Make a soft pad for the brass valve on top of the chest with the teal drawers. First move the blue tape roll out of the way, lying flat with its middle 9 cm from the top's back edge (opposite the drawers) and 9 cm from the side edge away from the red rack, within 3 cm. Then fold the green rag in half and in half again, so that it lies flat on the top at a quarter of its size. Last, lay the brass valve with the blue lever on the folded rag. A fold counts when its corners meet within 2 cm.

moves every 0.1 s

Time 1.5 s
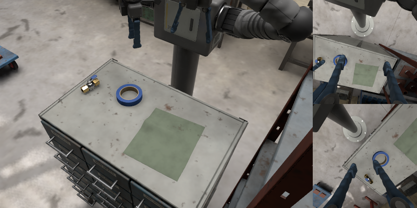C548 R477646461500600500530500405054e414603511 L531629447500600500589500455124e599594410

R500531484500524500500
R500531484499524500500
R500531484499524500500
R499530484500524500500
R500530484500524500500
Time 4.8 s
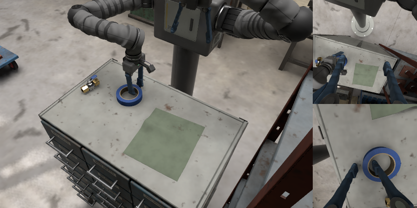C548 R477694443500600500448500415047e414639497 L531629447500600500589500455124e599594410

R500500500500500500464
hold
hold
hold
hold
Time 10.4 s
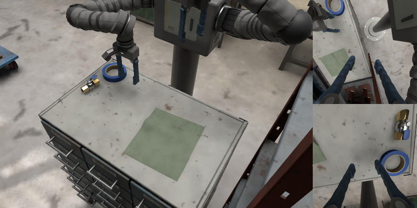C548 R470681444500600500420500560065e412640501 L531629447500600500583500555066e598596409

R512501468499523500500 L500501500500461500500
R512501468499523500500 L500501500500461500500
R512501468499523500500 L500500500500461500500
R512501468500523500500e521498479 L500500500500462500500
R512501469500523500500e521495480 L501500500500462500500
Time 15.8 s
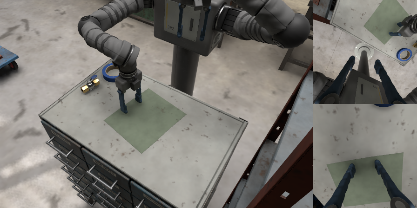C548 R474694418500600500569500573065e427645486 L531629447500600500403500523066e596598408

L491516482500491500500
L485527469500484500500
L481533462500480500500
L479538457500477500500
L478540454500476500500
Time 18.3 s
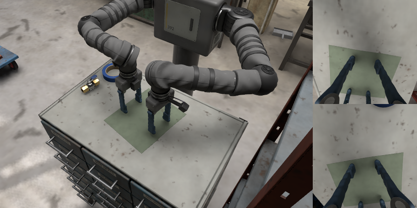C548 R474694418500600500569500573065e427645485 L503692391499600500431500427066e585637398

L500512500
L500506500
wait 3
R499501500 L500501500
R499502500 L500502500
R500504500 L500504500
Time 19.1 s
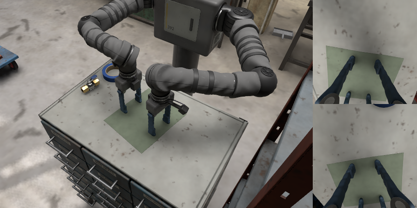C548 R474694418500600500569500573065e427645485 L503694391499600500431500427066e585639398

R500505500 L500505500
hold
L500504500
R500505501500500500490 L500504500500500500490
R499504501500500500490 L501504499500500500490
R499504502500500500490 L501504499500500500490
hold
R499504501500500500490
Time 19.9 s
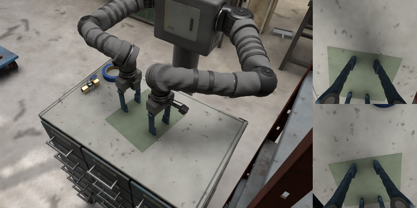C548 R474694418500600500568500573055e426645486 L503694391499600500431500427056e586639398

R499504501500500500490 L501504499500499500490
R499504500500500500490 L501504499500499500490
R499504500501500500490 L501504499500500500490
R499504500501500500490 L501504499500500500490
R499504500500500500490 L501503499500500499490
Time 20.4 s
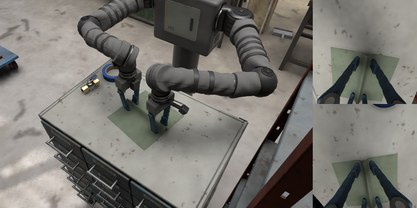C548 R473695418500600500568500573026e426645486 L503694391499600500431500427036e586640398

R499504501500500500490 L501504499500500499490
R499504501500501500490 L500503499500500500490
R499503501501501500492 L501503499500500500490
R500503501501500500492 L501503499500500500492
R500503500500500500500 L501504500500500500492
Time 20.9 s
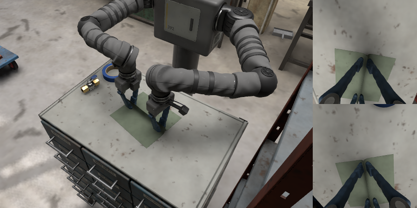C548 R473695419500600500569500573005e426646486 L503695391500600500431500427007e586640398

R500503500500500500495 L500503500
L500503500500500500495
hold
hold
R500490500 L500490500
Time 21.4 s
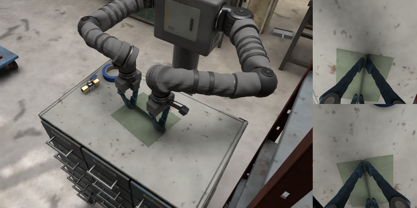C548 R473695419500600500569500573003e426646486 L503695391499600500431500427003e586640398

R501476501 L501477501
R505460505 L504460505
R510452510 L509451510
R514450514 L513449514
R516452517 L516452517
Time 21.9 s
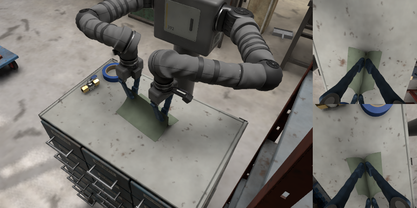C548 R476680421500600500569500573003e426636486 L505680393499600500431499427003e588631398

R514460516 L514460515
R511469512 L511470513
R506482507 L506483507
L503493503
hold
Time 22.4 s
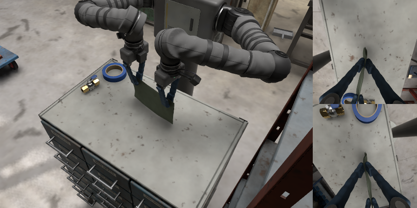C548 R480668426500600500569500573003e427628486 L510668398499600500431500427003e591624399

hold
hold
hold
R500500500 L500500500
hold
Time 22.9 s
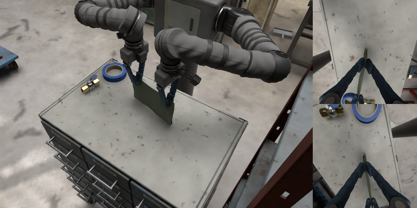C548 R480668426500600500569500573003e427628486 L510668398499600500431500427002e591624399

hold
hold
hold
hold
hold
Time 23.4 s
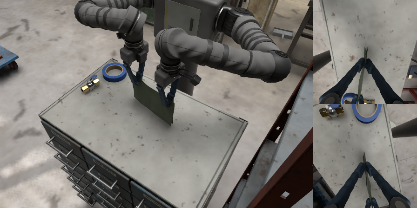C548 R480668426500600500569499573003e427627486 L510668398499600500431500427002e591624399

hold
hold
hold
hold
hold
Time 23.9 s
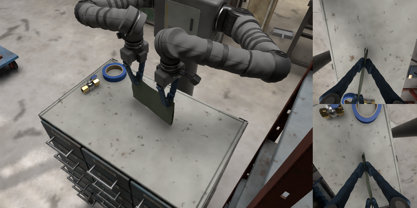C548 R480668426500600500569500573003e427627486 L510668398500600500431500427002e591624399

hold
hold
hold
hold
hold
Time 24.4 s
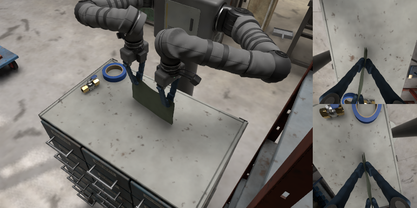C548 R480668426500600500569500573003e427627486 L510668398499600500431500427003e591624399

hold
hold
hold
hold
hold
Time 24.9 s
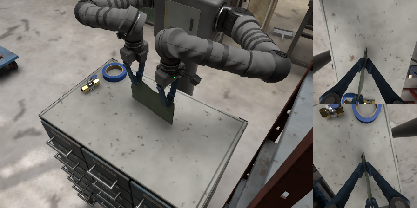C548 R480668426500600500569500573003e427627486 L510668398499600500431500427002e591624399

hold
hold
hold
hold
hold
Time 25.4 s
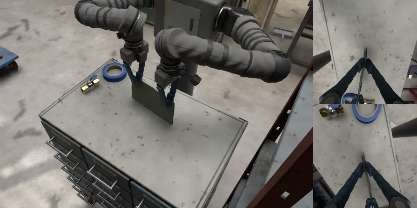C548 R480668426500600500569500573002e427628486 L510668398499600500431500427002e591624399

hold
hold
hold
hold
hold
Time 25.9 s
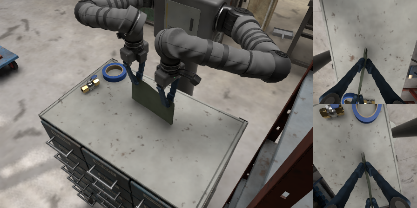C548 R480668426500600500569500573003e427627486 L510668398499600500431500427002e591624399

hold
R492507491 L492506491
R483515481 L483514481
R473525470 L473525471
R468531465 L468532466
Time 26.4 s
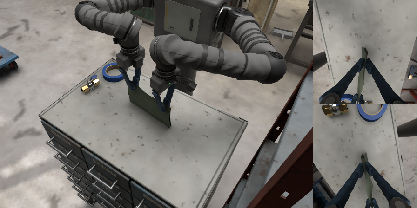C548 R476672421501600501569499573003e427629485 L505672393500600501431501427003e586626399

R466535463499500501500 L466535463
R465536462 L464536462
R464535462 L465536461
R465531463 L466534462
R470526468 L472528467
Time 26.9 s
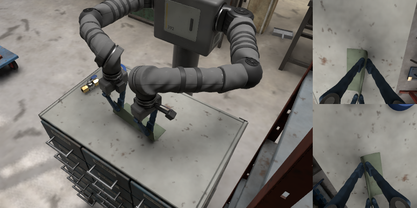C548 R461687405500600501569499573003e432635481 L490687377500600502431501427002e570632399

R477520476 L478520475
R486511486 L487511485
R493506493
hold
hold
